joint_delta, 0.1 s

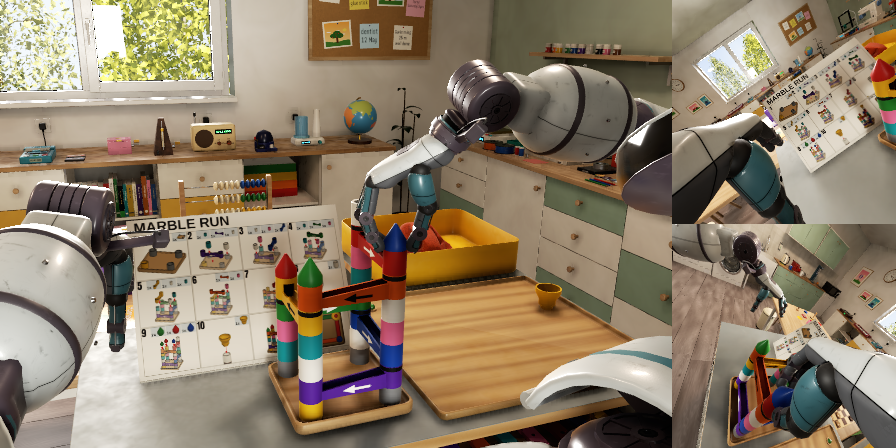R joints 146 36 -82 114 91 -71 38, 646 52 302, 0 0 -100, 71 71 0, 29, tips 21 32 153, 34 82 154, 9 82 154. L joints 116 74 -63 101 81 -59 12, 807 445 205, 20 -6 -98, -94 26 -21, 119, tips 22 14 152, 30 -130 154, 6 -130 154. Torso joints 272. Camera -97 578 604, 83 -47 -29, -49 -87 1

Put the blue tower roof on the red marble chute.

R499500499500499500500501t500499500i500501500m500501500
